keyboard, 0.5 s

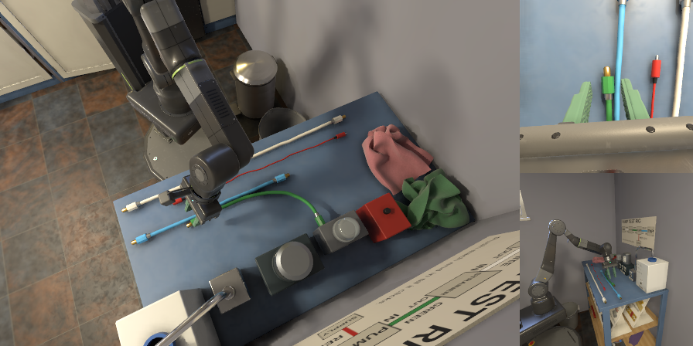R -172 710 161, -36 91 -23, -54 0 84, 36. Base. Camera 785, 0 93 37, 100 0 0

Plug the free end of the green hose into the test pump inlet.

> d2 f42 s3 e1 x7
